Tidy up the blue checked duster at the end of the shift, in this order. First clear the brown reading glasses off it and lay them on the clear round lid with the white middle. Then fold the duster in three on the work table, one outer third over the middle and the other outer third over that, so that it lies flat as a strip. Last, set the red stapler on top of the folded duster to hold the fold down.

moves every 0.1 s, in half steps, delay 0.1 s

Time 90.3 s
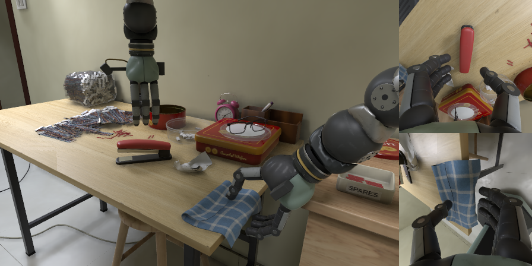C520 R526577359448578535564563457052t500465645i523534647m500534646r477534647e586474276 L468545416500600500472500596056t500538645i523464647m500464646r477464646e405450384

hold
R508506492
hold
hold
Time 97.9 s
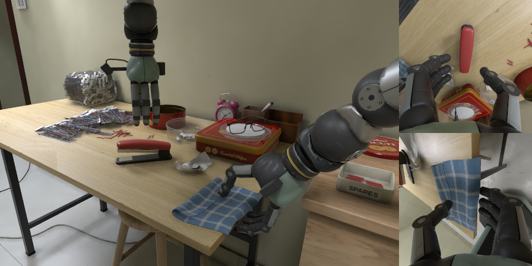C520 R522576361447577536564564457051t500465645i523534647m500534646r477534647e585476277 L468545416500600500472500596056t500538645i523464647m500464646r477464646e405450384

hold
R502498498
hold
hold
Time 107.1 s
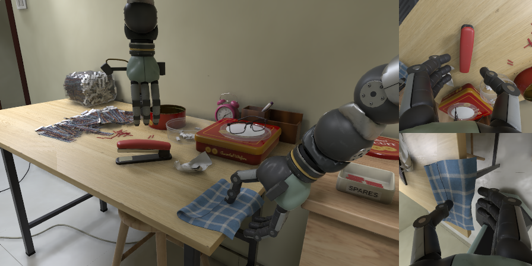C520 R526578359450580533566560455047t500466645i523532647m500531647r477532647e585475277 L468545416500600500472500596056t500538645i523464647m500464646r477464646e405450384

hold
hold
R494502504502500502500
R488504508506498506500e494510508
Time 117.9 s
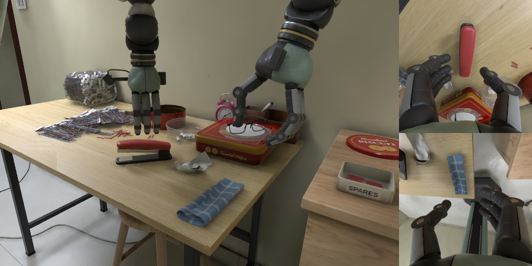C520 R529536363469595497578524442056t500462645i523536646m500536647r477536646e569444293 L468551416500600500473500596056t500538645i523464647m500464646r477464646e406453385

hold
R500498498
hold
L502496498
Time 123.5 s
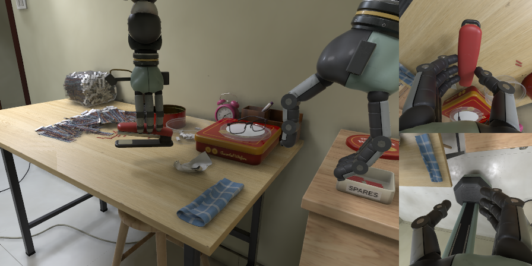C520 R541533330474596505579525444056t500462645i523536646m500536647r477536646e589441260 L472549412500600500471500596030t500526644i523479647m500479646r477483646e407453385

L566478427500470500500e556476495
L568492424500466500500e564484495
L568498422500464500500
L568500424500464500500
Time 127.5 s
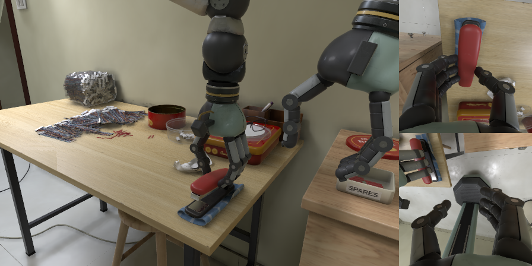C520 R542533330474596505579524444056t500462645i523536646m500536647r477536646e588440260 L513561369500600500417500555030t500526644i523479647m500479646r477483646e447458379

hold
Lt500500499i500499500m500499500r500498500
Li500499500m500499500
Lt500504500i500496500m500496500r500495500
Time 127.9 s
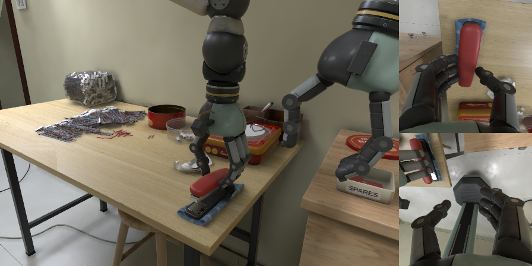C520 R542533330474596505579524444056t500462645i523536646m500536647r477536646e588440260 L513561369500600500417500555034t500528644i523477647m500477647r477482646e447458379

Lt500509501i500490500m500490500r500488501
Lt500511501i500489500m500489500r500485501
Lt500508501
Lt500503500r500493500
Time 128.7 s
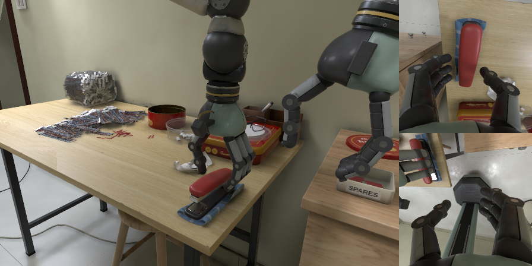C520 R542533330474596505579524444056t500462645i523536646m500536647r477536646e588440260 L513561369500600500417500555055t500538645i523465647m500466647r477465647e447458379

hold
hold
L498480498
L496460500
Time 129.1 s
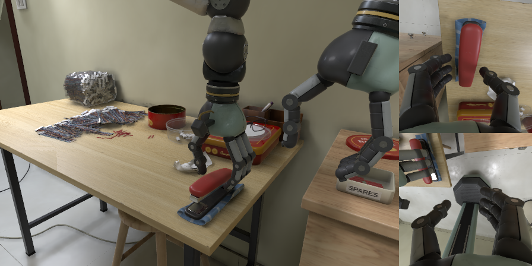C520 R542533330474596505579524444056t500462645i523536646m500536647r477536646e588440260 L513561369500600500417500555054t500537645i523465647m500466647r477465647e447458379

L496446500
L492444500e488458498
L482438504e482444496
L468434509e466446501
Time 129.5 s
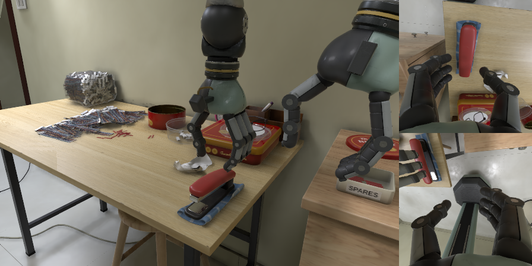C520 R542533330474596505579524444056t500462645i523536646m500536647r477536646e588440260 L511550369500600500417500556054t500537645i523465647m500466647r477465647e445452379

L456426515e452448503
L446420517e444436497
L446424517e444438493
L452434513e450454493
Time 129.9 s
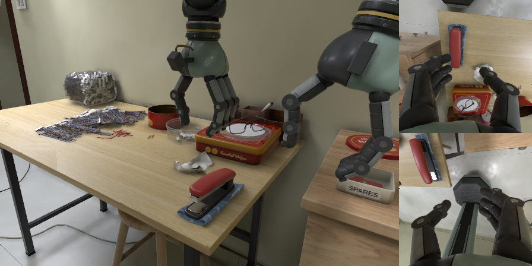C520 R542533330474596505579524444056t500462645i523536646m500536647r477536646e588440260 L502534372500600500417500556054t500537645i523465647m500466647r477465647e434438379

L464452509e464472495
L476466507e480476492
L488482504e492482494
hold
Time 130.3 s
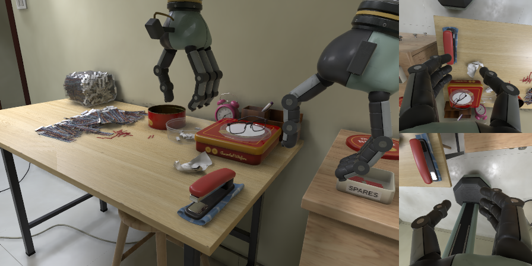C520 R542533330474596505579524444056t500462645i523536646m500536647r477536646e588440260 L495524374500600500417500556054t500537645i523465647m500466647r477465647e425430377

hold
hold
L498498498
hold
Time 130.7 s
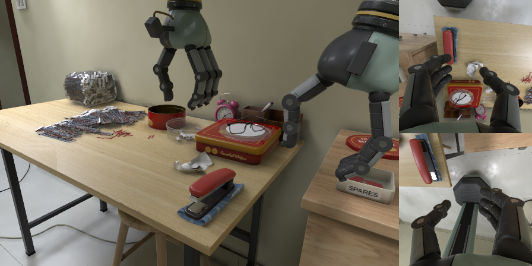C520 R542533330474596505579524444056t500462645i523536646m500536647r477536646e588440260 L495524374500600500417500556054t500537645i523465647m500466647r477465647e425429377

hold
hold
hold
hold
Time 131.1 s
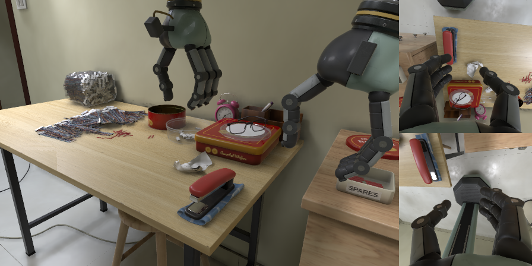C520 R542533330474596505579524444056t500462645i523536646m500536647r477536646e588440260 L495524374500600500417500556054t500537645i523465647m500466647r477465647e425429377

hold
hold
hold
hold
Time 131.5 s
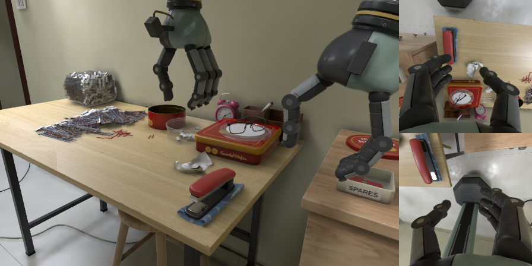C520 R542533330474596505579524444056t500462645i523536646m500536647r477536646e588440260 L495524374500600500417500556054t500537645i523465647m500466647r477465647e425429377

hold
hold
hold
hold
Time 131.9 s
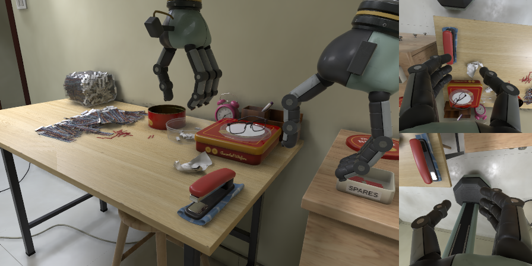C520 R542533330474596505579524444056t500462645i523536646m500536647r477536646e588440260 L495524374500600500417500556054t500537645i523465647m500466647r477465647e425429377

done
